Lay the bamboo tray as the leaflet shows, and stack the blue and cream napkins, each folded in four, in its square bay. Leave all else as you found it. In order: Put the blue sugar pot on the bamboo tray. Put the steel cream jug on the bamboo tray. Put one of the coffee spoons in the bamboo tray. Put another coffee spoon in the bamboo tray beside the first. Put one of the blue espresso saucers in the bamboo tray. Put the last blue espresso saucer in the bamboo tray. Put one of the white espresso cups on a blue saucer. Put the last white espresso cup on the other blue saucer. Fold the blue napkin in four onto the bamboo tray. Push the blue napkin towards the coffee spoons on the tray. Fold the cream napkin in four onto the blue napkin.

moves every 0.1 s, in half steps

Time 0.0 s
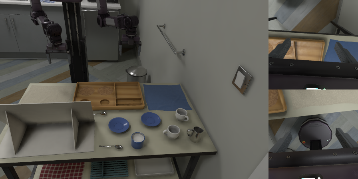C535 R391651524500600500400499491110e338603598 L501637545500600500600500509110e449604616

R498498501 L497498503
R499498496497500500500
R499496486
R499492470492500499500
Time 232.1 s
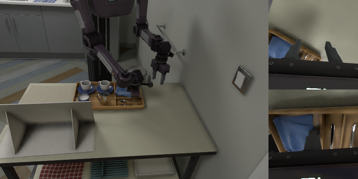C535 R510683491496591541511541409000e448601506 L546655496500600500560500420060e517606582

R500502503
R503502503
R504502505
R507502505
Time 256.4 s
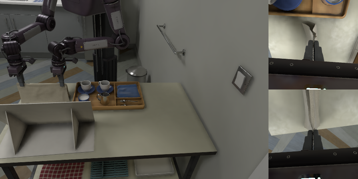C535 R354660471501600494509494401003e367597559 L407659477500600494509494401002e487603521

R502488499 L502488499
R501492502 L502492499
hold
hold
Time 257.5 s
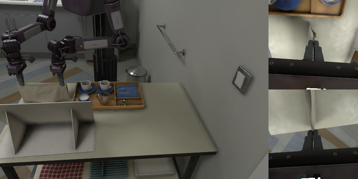C535 R354658471501600493509493401003e367597559 L407657476500600494509494401002e487603520

R498500507497500500500 L501502504497500500500
R498504510 L502504509
R499506514497500500500 L500506513496500501500
R500508516494500499500 L498508517494500499500
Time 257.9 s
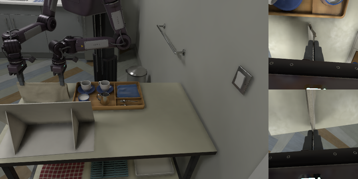C535 R354659472501600491509491401003e367598561 L407658477500600492509492401002e489603519

R499510518493500501500 L498508517493500498500
R496512521493500501500 L497510518494500499500
R498514520493500498500 L498512520493500501500
R498514523493500498500 L498514523492500499500
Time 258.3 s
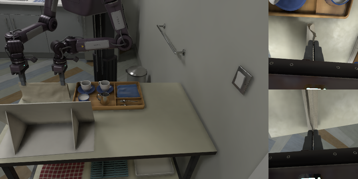C535 R353662477502599485509485402003e366601567 L407661482501599486509485401002e492602513

R498512523492500499500 L498514523492500499500
R499512521492500499500 L498514523493500501500
R499514521493500501500 L498514523494500499500
R499514521493500501500 L498514523494500499500
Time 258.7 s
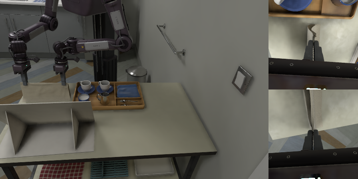C535 R353665480502598480509480402003e364603575 L406664486502598481509481402002e493601506

R498514523492500499500 L496514521492500499500
R498514523492500499500 L498514523492500499500
R498514523493500498500 L499514521493500501500
R498514520493500498500 L499516521494500499500
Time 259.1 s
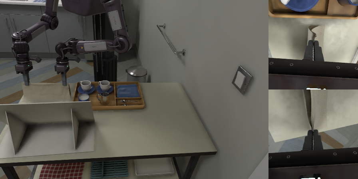C535 R352669486503597474508474404003e363603583 L406668491502597475509474404002e491599499

R499514521492500499500 L499516521493500498500
R499516521492500499500 L499514521492500499500
R499516521492500499500 L501514520493500501500
R499516521492500499500 L500516523493500501500
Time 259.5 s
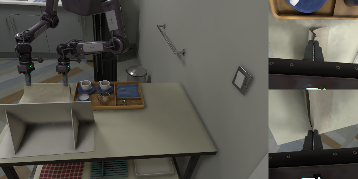C535 R352673490504595468508468406003e361603591 L405672495503595469509469405002e487599492

R499516521493500501500 L500516523492500499500
R499514518493500501500 L499514521492500499500
R499516518492500499500 L498514520493500498500
R498516520492500499500 L499516518493500498500
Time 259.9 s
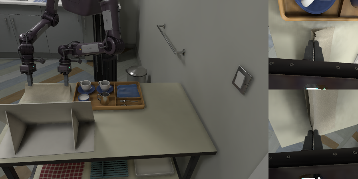C535 R351677494504593463508462408003e359603598 L405676499504593463508463407002e480599488

R498516520492500499500 L499518518493500501500
R498516517492500499500 L499516518493500501500
R501516517493500501500 L498514517494500499500
R500516516493500501500 L501514514494500499500
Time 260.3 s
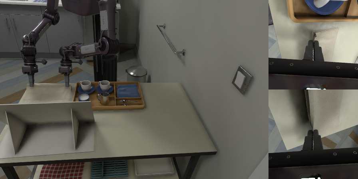C535 R351680497504591458508458410003e359602603 L404679503504591459508459409002e474599487

R502512512494500499500e507500512 L500512513494500499500
R500510510497500500500 L500508510494500499500
R501508507497500500500 L499506508
R502506506497500500500 L502506506
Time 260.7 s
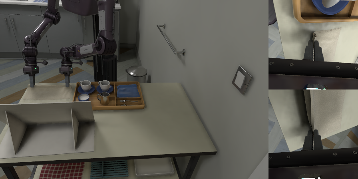C535 R351683499505589455508455411003e359601606 L404682505504590456508455411002e470600488

L504504505499500498500
R503500503 L503502503
L500500500498500501500
hold
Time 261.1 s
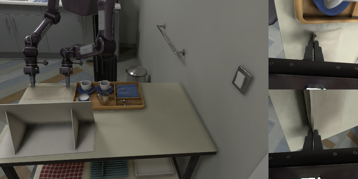C535 R351683500505589455508454411003e360601606 L404682505504589455508455411002e469600488

hold
hold
hold
R503498500 L504498502
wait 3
R503498500500500500522 L503500500500500500522
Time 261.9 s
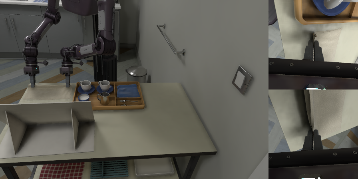C535 R351683500505589455508454411003e360601606 L404682505504589455508455411002e469600488

hold
hold
hold
hold
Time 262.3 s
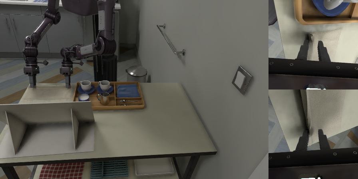C535 R351683500505589455508454411025e360601606 L404682505504589455508455411024e469600488

hold
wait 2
R501494504 L501494504
R499490508 L500490510
R498482517 L500484516
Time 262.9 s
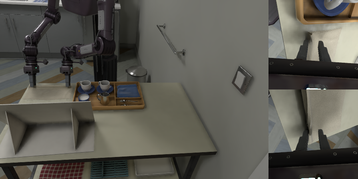C535 R351682501505589455508454411025e359601607 L404681507504589455508455411024e469600488

R498476523 L499478521
R500472523500504500500 L496474521502504499500
R502472522502508499500 L495472517502508499500
R507478512503514497500 L494476502503514497500
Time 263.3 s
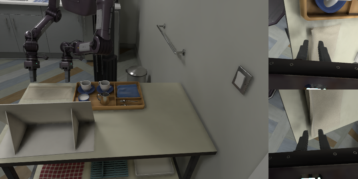C535 R351676506503589455504455411025e360599613 L403675510502590456503456410024e465598485

R508484501505520496500 L494484489506520495500
R513484497506522495500 L493486482506524495500
R515484496508524494500 L492484481506526495500
R513484497508526494500 L491484482506526495500
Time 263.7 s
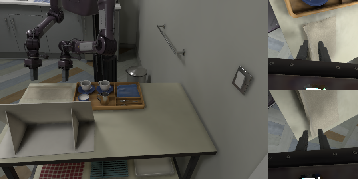C535 R353673505500591459488459410025e364601613 L401672507499591460487460409024e471597483

R512486498506528495500 L489486483506526495500
R513486500506526495500 L490486485506526495500
R514486499506526495500 L489486483506526495500
R514488499507526497500 L489488480506526495500
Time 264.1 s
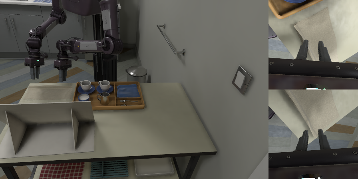C535 R356670505496593465465465413025e369602611 L398669502495594466465466413024e478597485

R514492499508526494536 L488492482506526495536
R516496500508526494500 L488498482506526495500
R518500503506526495500 L485500481506526495500
R519502505506526495500 L485500481506526495500
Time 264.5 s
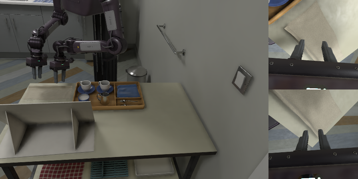C535 R359669505493595471446472420027e372603609 L395669498493596472446473420050e484599492

R519502505508526494500 L483498483506526495500
R521500504506526495500 L485500481508524494500
R521500504506526495500 L486500480506526495500
R519500505506526495500 L486500480506526495500
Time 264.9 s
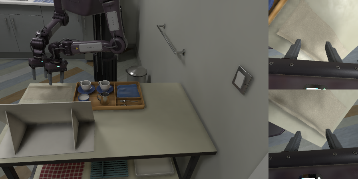C535 R363670505493597477432478430061e374604607 L392669494492597478432479430060e485602501

R519500505506526495500 L485500481506526495500
R519500505508526494500 L486500483506526495500
R518498506508526494500 L485500481506526495500
R521500506506526495500 L486500480506526495500
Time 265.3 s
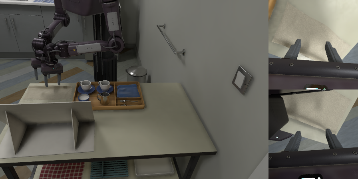C535 R368670506493599484417486447061e376605604 L388669488493599486416486447060e481604508

R521502506506526495500 L488500482505526493500
R521500504508526494500 L486498483506526495500
R521498504508524494500 L486498483506524495500
R519498505506524495500 L489500483506524495500
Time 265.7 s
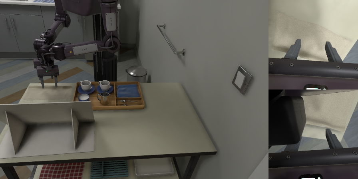C535 R372670507495599491407492464061e378605602 L385669484495600492407492464060e475605512

R518500503506524495500 L488500482506524495500
R517500505506522495500 L487500484506522495500
R515498503505520496500 L489500486506522495500
R514498504505518496500 L492498486505520496500
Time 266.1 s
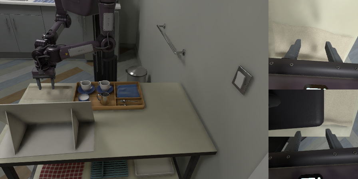C535 R375670507497600496403496478061e380606599 L382670481498600497402497479060e467606514

R513498503505516496500 L493498488503516497500
R511500504504514499500 L495498491502512496500
R510500502504512499500 L495498494503510497500
L496498495502508499500
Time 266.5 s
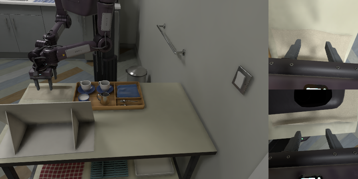C535 R377670507499600499401499490061e381606598 L380669478500600500400500490060e462606513

R504500502500504497500 L499498498
L500498500
hold
hold
R499498498 L503500500
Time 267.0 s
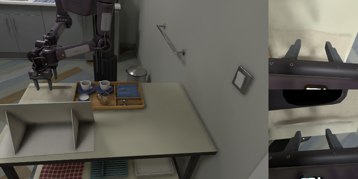C535 R378670508500600500400500491061e382606597 L380669478500600500400500491060e461606513

R499500496 L503502497
R501504492 L503504497
R502508490 L502506496
R503510487 L502508496
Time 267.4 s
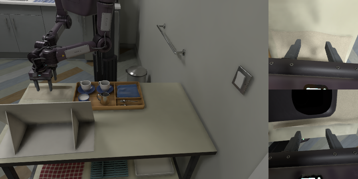C535 R378671506500600500400500491061e382606595 L381671477500600500400500491060e461606512

R503510487498498501500 L502510496
R503512487 L502510496
R503514487500500500500 L501510494
R503514487 L501510494
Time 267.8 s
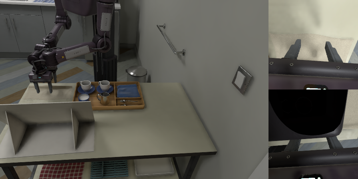C535 R378674502500600499400500490061e382606592 L381673475500600500400500491060e461605510

R501514486 L502510496e498500501
R503514487 L502510496
R502516490 L502512496
R501516492 L503514495
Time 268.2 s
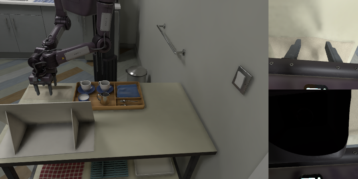C535 R378678499500600499400500490061e383606588 L381676474500600500400500491060e461605510

R502516493 L503516497
R502518499 L500516500
R501520504 L499518506
R499514508 L500516510
